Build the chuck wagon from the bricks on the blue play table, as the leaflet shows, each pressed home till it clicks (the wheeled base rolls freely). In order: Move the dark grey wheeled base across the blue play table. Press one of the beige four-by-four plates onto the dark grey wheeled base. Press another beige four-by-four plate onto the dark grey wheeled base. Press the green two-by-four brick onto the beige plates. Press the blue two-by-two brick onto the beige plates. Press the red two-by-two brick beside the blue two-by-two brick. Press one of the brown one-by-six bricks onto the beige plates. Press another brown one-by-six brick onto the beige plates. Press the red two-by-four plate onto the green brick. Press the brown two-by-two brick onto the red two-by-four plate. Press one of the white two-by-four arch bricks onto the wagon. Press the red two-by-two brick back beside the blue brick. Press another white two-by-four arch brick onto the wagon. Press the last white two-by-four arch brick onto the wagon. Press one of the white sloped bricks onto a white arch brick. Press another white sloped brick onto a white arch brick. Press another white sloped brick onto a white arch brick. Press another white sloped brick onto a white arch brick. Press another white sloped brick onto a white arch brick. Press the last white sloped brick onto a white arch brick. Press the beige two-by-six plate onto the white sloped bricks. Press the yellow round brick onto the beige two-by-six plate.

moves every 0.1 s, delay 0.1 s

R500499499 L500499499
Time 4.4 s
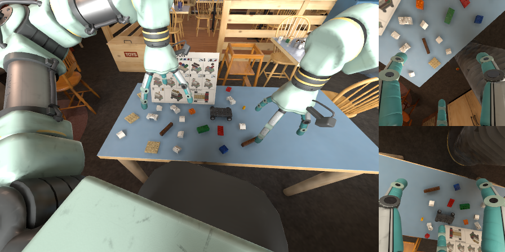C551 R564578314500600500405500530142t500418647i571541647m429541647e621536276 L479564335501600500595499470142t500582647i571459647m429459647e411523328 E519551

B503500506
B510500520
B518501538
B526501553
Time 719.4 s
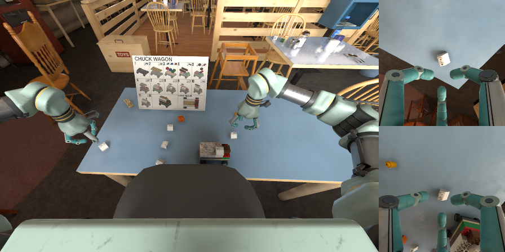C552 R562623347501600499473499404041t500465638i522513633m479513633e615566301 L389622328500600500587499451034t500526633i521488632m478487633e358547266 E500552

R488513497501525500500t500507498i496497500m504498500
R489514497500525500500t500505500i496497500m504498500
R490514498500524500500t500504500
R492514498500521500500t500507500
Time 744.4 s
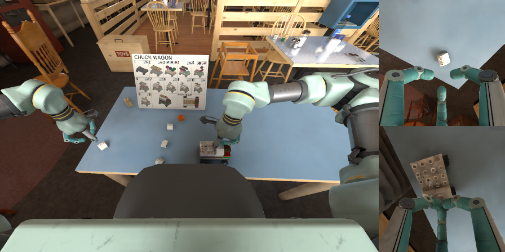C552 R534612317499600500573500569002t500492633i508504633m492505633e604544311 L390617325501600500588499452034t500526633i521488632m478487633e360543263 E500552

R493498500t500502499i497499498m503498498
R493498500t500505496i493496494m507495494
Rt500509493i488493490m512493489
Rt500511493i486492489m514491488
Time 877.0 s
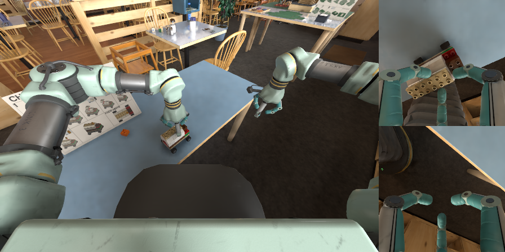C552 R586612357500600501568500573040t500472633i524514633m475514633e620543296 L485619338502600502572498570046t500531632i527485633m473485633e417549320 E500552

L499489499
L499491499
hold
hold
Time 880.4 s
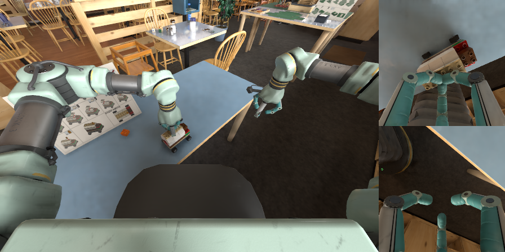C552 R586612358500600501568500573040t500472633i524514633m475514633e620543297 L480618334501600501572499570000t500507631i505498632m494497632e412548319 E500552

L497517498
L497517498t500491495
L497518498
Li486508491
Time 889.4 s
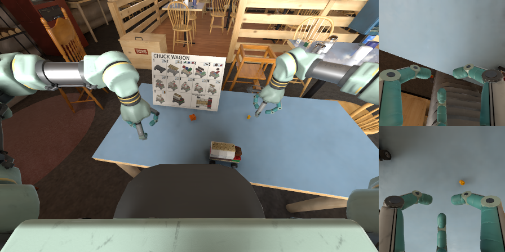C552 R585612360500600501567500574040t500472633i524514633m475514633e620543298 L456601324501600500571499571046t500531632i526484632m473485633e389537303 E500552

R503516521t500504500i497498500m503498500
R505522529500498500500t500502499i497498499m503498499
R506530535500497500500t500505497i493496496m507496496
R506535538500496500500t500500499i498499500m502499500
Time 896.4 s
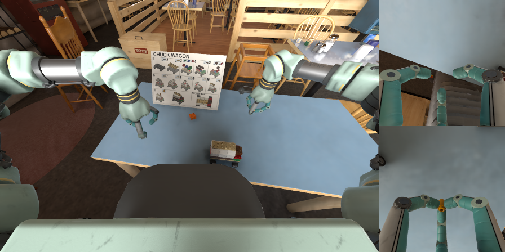C553 R578613360500600501562499579011t500486631i512506632m489506632e615543302 L456598321501600500571499571046t500531632i526484632m473485633e389535301 E500552

R472481457
R471484456
R470488456
R470491456
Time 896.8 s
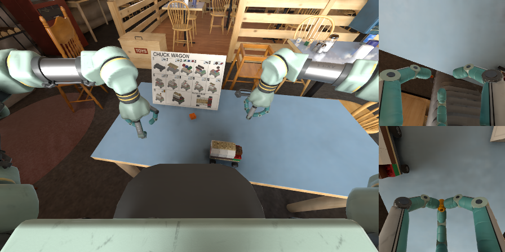C553 R569607347500600501561499579011t500486631i512506632m489506632e619539298 L456598322501600500571499571046t500531632i526484632m473485633e389535301 E500552

R471495455499499501500
R471498454
R471500453
R471500453
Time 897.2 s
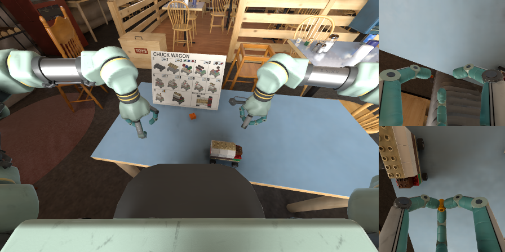C553 R560606333500600501560499580011t500486631i512506632m489506632e620538297 L456598322501600500571499571046t500531632i526484632m473485633e389535301 E500552

R471500454500499500500
R472500455
R474501458
R476503462
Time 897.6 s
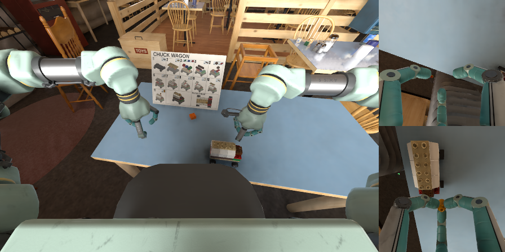C553 R552606319500600501560499580010t500486631i512506632m489506632e618539298 L456598322501600500571499571046t500531632i526484632m473485633e389535301 E500552

R482508471
R488511481
R494509490
R497505495
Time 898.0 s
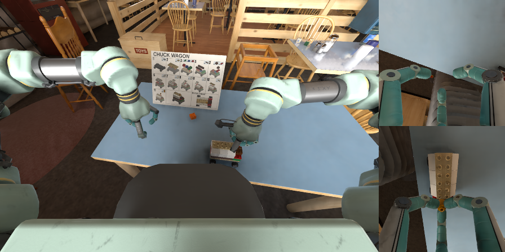C553 R546609311500600501560499580010t500486631i512506632m489506632e615541302 L456598322501600500571499571046t500531632i526484632m473485633e389535301 E500552

hold
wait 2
R499500499
R499501499
R499502500
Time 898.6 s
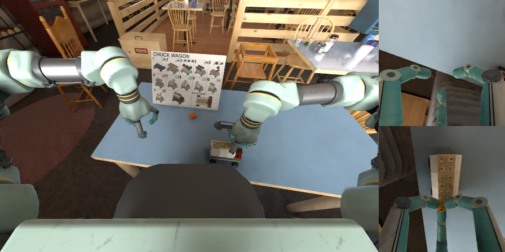C553 R546610310500600501560499580010t500486631i512506632m489506632e615542303 L456598322501600500571499571046t500531632i526484632m473485633e389535301 E500552

R499503499
R499503499
R499503499t500506497i491494493m509494493
hold
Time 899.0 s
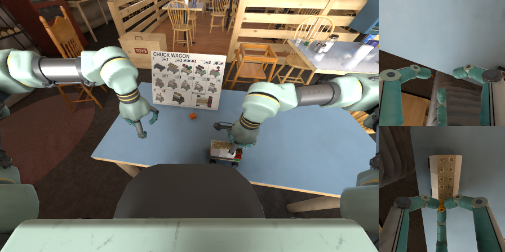C553 R545611310500600501560499580010t500486631i512506632m489506632e614543303 L456598322501600500571499571046t500531632i526484632m473485633e389535301 E500552

hold
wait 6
R501498499
hold
hold
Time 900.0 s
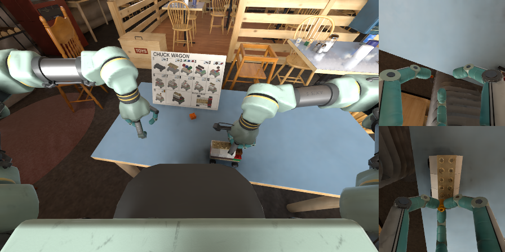C553 R545612310500600501560499580010t500486632i512506631m489506631e614543303 L456598322501600500571499571046t500531632i526484632m473485633e389535301 E500552

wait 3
R500499499
R500500499
hold
R501500499
R501500499
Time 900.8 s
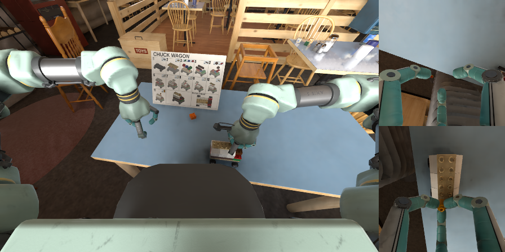C553 R546612310500600501560499580010t500486632i512506631m489506631e614543303 L456598322501600500571499571046t500531632i526484632m473485633e389535301 E500552

R501500499
hold
R500500499
R500500499
R500501498
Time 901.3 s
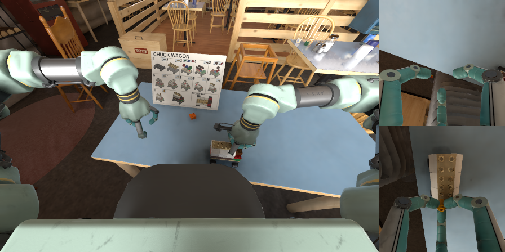C553 R546612310500600501560499580010t500486632i512506631m489506631e615543303 L456598322501600500571499571046t500531632i526484632m473485633e389535301 E500552

hold
R500499499
hold
hold
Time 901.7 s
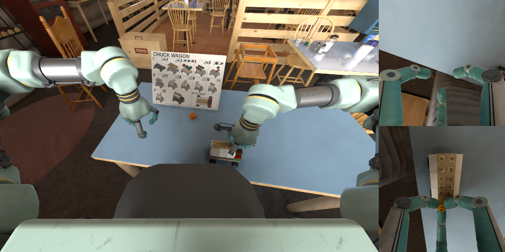C553 R546612310500600501560499580010t500486632i512506631m489506631e615544303 L456598322501600500571499571046t500531632i526484632m473485633e389535301 E500552

hold
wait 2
R500498499
R500496499
R499496499
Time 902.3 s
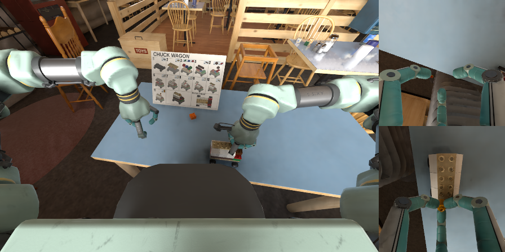C553 R546612310500600501560499580010t500486632i512506631m489506631e615543303 L456598322501600500571499571046t500531632i526484632m473485633e389535301 E500552

hold
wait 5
R500500498
Rm509496494
R499501498
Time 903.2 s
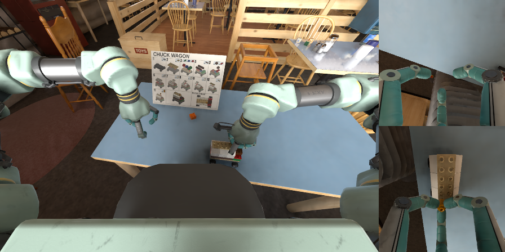C553 R546611310500600501560499580010t500486632i512506631m489506631e614543303 L456598322501600500571499571046t500531632i526484632m473485633e389535301 E500552

R499501499
hold
hold
R500500499
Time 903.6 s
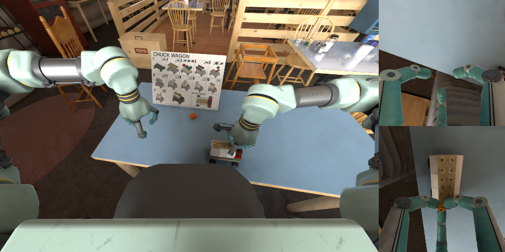C553 R545612310500600501560499580010t500486632i512506631m489506631e614543303 L456598322501600500571499571046t500531632i526484632m473485633e389535301 E500552

hold
R501500499
hold
hold
R500499499
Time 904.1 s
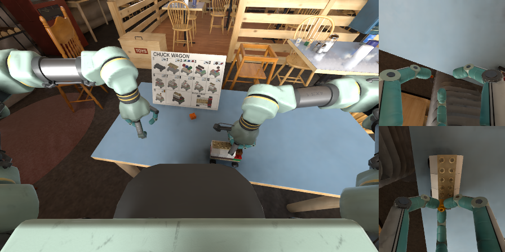C553 R546612310500600501560499580010t500486632i512506631m489506631e614544303 L456598322501600500571499571046t500531632i526484632m473485633e389535301 E500552

hold
hold
hold
hold
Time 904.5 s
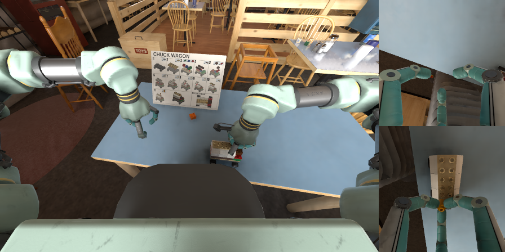C553 R546612310500600501560499580010t500486632i512506631m489506631e614543303 L456598322501600500571499571046t500531632i526484632m473485633e389535301 E500552

hold
R500499500
hold
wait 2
R500500500
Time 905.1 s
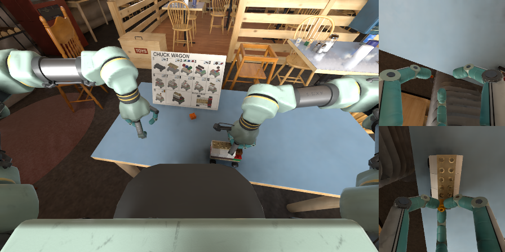C553 R546612310500600501560499580010t500486632i512506631m489506631e614543303 L456598322501600500571499571046t500531632i526484632m473485633e389535301 E500552

hold
hold
R500500499
hold
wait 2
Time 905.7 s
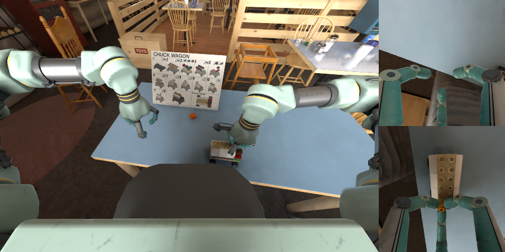C553 R546612310500600501560499580010t500486632i512506631m489506631e614544303 L456598322501600500571499571046t500531632i526484632m473485633e389535301 E500552

R500501499t500510494i487492491m512493491
R500502499t500510493i486492489m513492490
hold
R501503499m514492490
hold
R501503499
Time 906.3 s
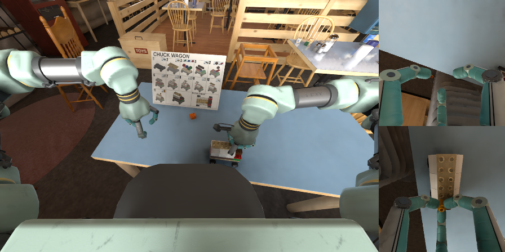C553 R546613310500600501560499580010t500486631i512506631m489506631e614544303 L456598322501600500571499571046t500531632i526484632m473485633e389535301 E500552

R500503499
hold
R500504499
hold
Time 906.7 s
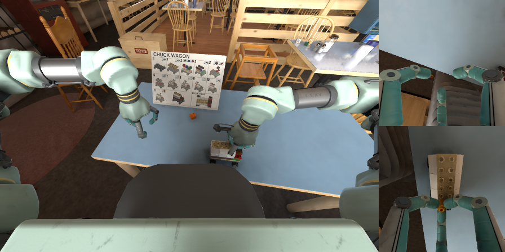C553 R546613311500600501560499580010t500486631i512506631m489506631e614544303 L456598322501600500571499571046t500531632i526484632m473485633e389535301 E500552

hold
hold
R501504499
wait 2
R501503499
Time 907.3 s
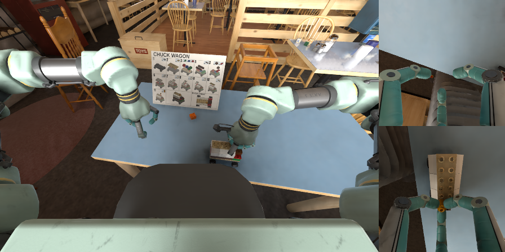C552 R545614312500600501561499579010t500486631i512506631m489506631e614545303 L456599325501600500572499569046t500531632i526484632m473485633e388536306 E500552

R501501499
hold
R500500499
R500499499
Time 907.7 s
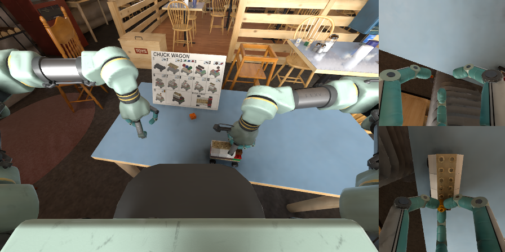C552 R545614312500600501561499579010t500486631i512505631m489506631e614545303 L456599325501600500572499569046t500531632i526484632m473485633e388536306 E500552

hold
hold
hold
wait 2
Rt500505497i493496495m507496495
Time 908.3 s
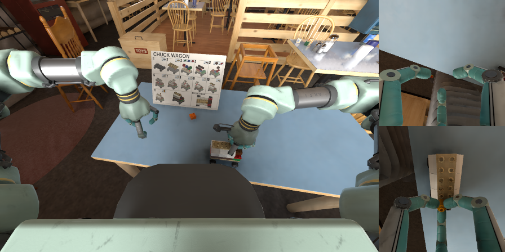C553 R546613310500600501560499580010t500486631i512505631m489506631e614544303 L456598322501600500571499571046t500531632i526484632m473485633e389535301 E500552

Rt500500499i499500500m501500500
Rt500498500i501501500m499501500
Rt500497500i502501500m498501500
Rt500496500i503502500m497502500
Rt500492500i507505500m492505500
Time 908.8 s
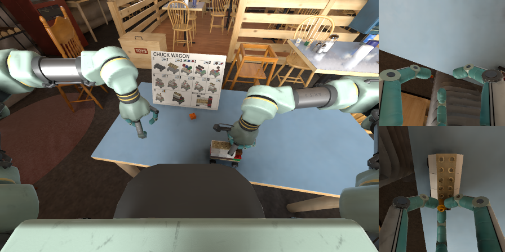C553 R546613310500600501560499580014t500484631i513506632m487507632e614544303 L456598322501600500571499571046t500531632i526484632m473485633e389535301 E500552

Rt500494501i507505501
R500499499m495503501
Rt500499501
Rm499501501
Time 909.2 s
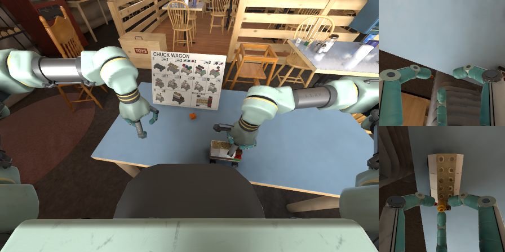C553 R546613310500600501560499580030t500477632i520511632m480511632e614544303 L456598322501600500571499571046t500531632i526484632m473485633e389535301 E500552

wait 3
R500494499
R500489499
R500485500
R500484499
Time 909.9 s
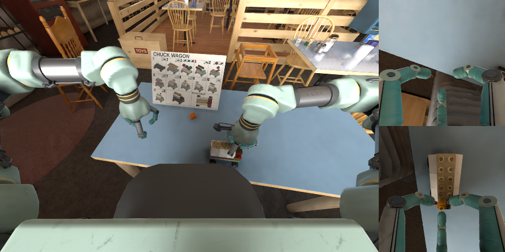C553 R546612310500600501560499580032t500476633i521512632m479512633e614544303 L456598322501600500571499571046t500531632i526484632m473485633e389535301 E500552

R500483499
R499483499
R499483499
R500484498
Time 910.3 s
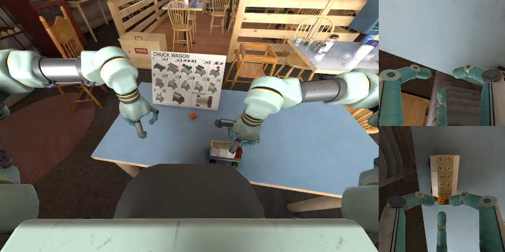C553 R546607310500600501560499580032t500476633i521512632m479512633e615541302 L456598322501600500571499571046t500531632i526484632m473485633e389535301 E500552

R500488499
hold
hold
R500498499
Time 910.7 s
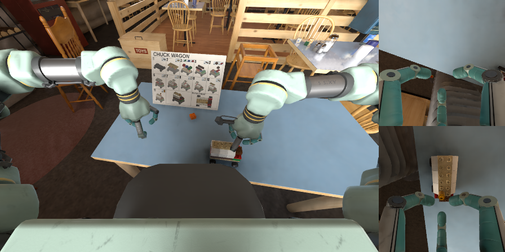C553 R546604310500600501560499580032t500476633i521512632m479512633e615538302 L456598322501600500571499571046t500531632i526484632m473485633e389535301 E500552

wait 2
R501492499t500492500i507504500m493504500
R504485501t500489505i514509510m486508510
R514482507t500484512i512507511m488507511
R526484515t500487512i509505510m491506510
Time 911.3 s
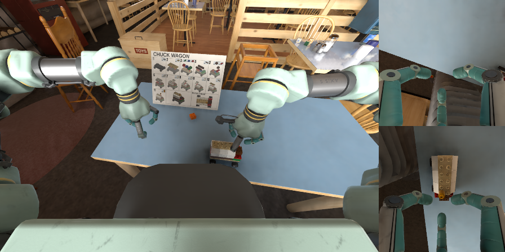C553 R546602310500600501560499580046t500470634i527515635m473515636e615537301 L456598322501600500571499571046t500531632i526484632m473485633e389535301 E500552

R539488521t500492507i505503505m495503505
R548491526
R553493527
R554495528t500500499
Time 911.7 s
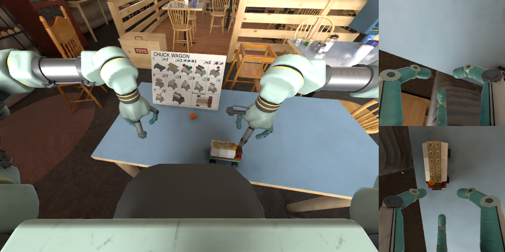C552 R555599318500600501561499579070t500457646i537521645m463521646e621536294 L456599325501600500572499569046t500531632i526484632m473485633e388536305 E500552

R554495527
R553496527
R551495525
R547495523
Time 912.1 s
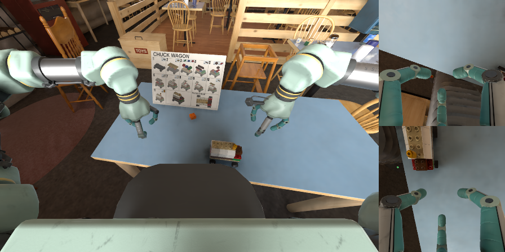C553 R572597326499600501560500580070t500457645i537522646m463522646e630536284 L456598322501600500571499571046t500531632i526484632m473485633e389535301 E500552

R539495519
R529496515
R518496510500499500500
hold
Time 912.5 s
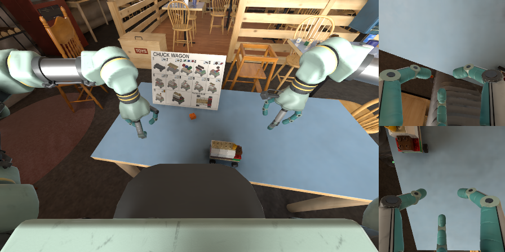C553 R585596333499600501560500580070t500457645i537522646m463522646e633536280 L456598322501600500571499571046t500531632i526484632m473485633e389535301 E500552

R503498501
hold
hold
hold
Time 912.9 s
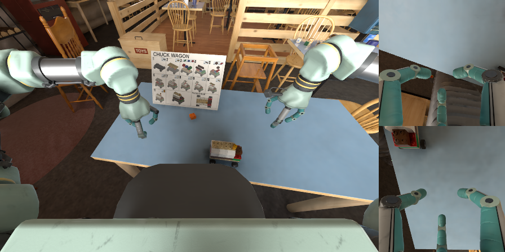C553 R588595334499600500559500581070t500457645i537522646m463522646e633536279 L456598322501600500571499571046t500531632i526484632m473485633e389535301 E500552

hold
hold
hold
hold
